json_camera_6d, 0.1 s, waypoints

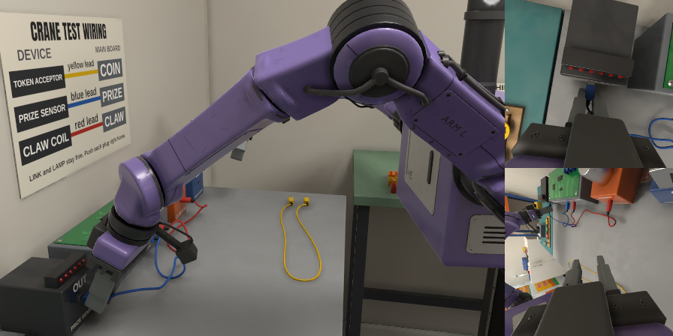R -33 -42 1142, -23 82 -53, -20 50 85, 30. L -228 194 708, -43 84 33, 20 -26 94, 15. Base. Camera 433, 0 -96 -28
{"right": {"position": [-0.033, -0.042, 1.142], "rotation": [-0.953, -0.299, -0.048, -0.198, 0.496, 0.845], "gripper": 0.030}, "left": {"position": [-0.228, 0.194, 0.708], "rotation": [-0.880, -0.472, 0.057, 0.201, -0.263, 0.944], "gripper": 0.015}, "base": [0.000, 0.000, 0.000]}

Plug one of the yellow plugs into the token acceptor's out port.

{"right": {"position": [-0.033, -0.041, 1.142], "rotation": [-0.955, -0.295, -0.041, -0.188, 0.489, 0.852], "gripper": 0.030}, "left": {"position": [-0.238, 0.194, 0.710], "rotation": [-0.877, -0.478, 0.052, 0.200, -0.263, 0.944], "gripper": 0.000}, "base": [0.001, 0.000, 0.000]}
